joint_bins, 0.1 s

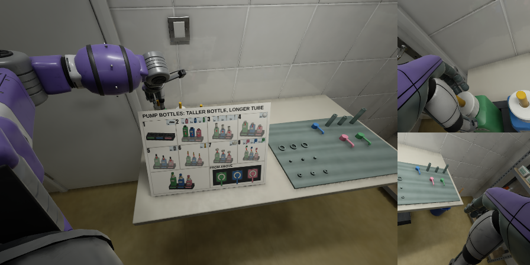R joints 95 84 -39 109 -96 89 -157, 439 -400 408, 0 0 -100, 100 0 0, 96, tips 15 -12 123, 21 106 124, 4 106 125, -13 107 122. L joints 98 80 -87 104 48 -84 99, 457 497 176, 1 -1 -100, -35 -94 0, 47, tips 15 -15 125, 24 -78 126, 7 -78 125, -10 -40 66. Torso joints 469. Base. Head 37 46. Camera 133 49 558, 56 42 -72, 60 -80 0

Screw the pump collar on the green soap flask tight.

128 128 128 128 128 128 128 255 128 128 128 128 128 128 128 128 128 128 128 128 127 116 132 114 135 108 152 111 128 125 128 128 132 128 128 132 127 128 128 128 128 128 128 128 128 128
